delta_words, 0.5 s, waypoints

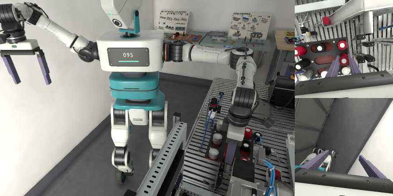R -488 353 742, 0 100 0, -99 0 12, 128. L 282 591 526, 0 100 0, -43 0 -90, 34. Base. Camera 716, -2 52 85, 100 4 0

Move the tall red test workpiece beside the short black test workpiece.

R down 1 L right 19 up 48 away 37 tipaway 0 close 10 B500500501
